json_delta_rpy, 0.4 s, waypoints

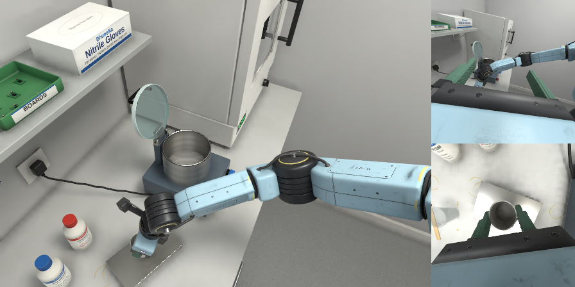R 591 -129 943, 34 6 -94, 19 -98 1, 52. L 399 98 1331, 19 -98 -7, -98 -18 -4, 110. Camera 337 116 1698, 21 -65 -73, -92 -39 8

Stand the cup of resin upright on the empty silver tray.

{"right": {"position": {"x": -0.1, "y": -0.8, "z": -19.6}, "rotation": {"roll": 0.1, "pitch": -0.2, "yaw": -0.1}, "grip": 0.44}, "left": {"position": {"x": 0.0, "y": 0.1, "z": 0.0}}}
